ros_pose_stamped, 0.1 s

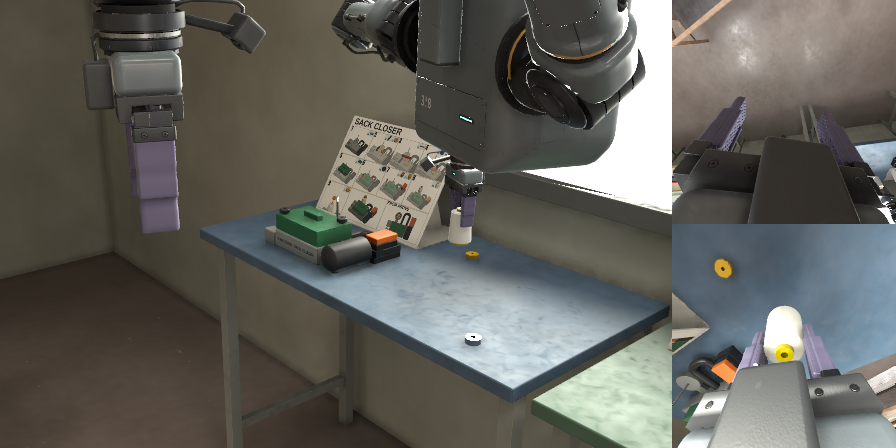R -210 -509 968, 0 0 -100, 0 100 0, 47. L 541 374 1353, 0 0 -100, 0 -100 0, 94. Base. Camera 587 1011 1550, -29 -90 -33, -95 31 1
right_pose: {position: {x: -0.2100, y: -0.5087, z: 0.9681}, orientation: {x: 0.002, y: 1.000, z: 0.001, w: 0.000}}
right_gripper: {position: 0.0472}
left_pose: {position: {x: 0.5407, y: 0.3740, z: 1.3533}, orientation: {x: -1.000, y: 0.000, z: 0.000, w: 0.000}}
left_gripper: {position: 0.0940}
base: {forward: 0.0000, left: 0.0000, turn_left: 0.000}

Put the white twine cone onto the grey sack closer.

right_pose: {position: {x: -0.1833, y: -0.5539, z: 0.9754}, orientation: {x: 0.012, y: 1.000, z: 0.001, w: 0.000}}
right_gripper: {position: 0.0373}
left_pose: {position: {x: 0.5404, y: 0.3740, z: 1.3534}, orientation: {x: -1.000, y: 0.000, z: 0.000, w: 0.000}}
base: {forward: 0.0000, left: 0.0001, turn_left: 0.000}
